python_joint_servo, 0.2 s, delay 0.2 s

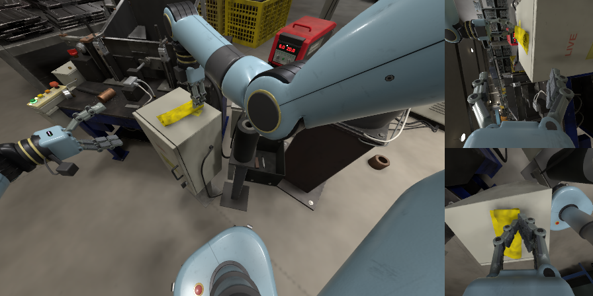R joints 33 -4 67 -4 -100 -95, 548 -204 850, -1 -1 -100, -99 -12 1, 0. L joints 28 4 48 85 -75 -18, 563 61 880, 26 -94 -21, 4 22 -97, 103. Torso joints 526. Camera 132 -40 1194, 48 -32 -82, -55 -84 0
right.servo_j([0.579, -0.078, 1.175, -0.074, -1.751, -1.665])
right.gripper.move(0.000)
left.servo_j([0.483, 0.062, 0.846, 1.478, -1.305, -0.308])
left.gripper.move(0.103)
torso.move(0.526)

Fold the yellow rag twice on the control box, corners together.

right.servo_j([0.613, -0.081, 1.099, -0.075, -1.708, -1.660])
left.gripper.move(0.104)
